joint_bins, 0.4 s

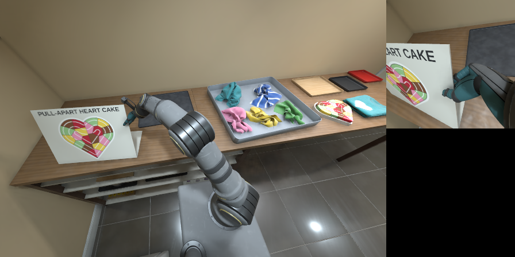R joints -46 34 -18 83 58 38 25, 489 410 184, -31 79 -53, 86 0 -50, 0, tips 13 33 104, 18 43 106, 2 43 105. Torso joints 566. Base. Head -10 52. Camera 14 147 681, 61 -11 -79, -17 -98 0

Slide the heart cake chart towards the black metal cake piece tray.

139 115 129 148 131 130 110 0 128 128 128 128 128 128 128 128 128 128 128 128 128 128 128
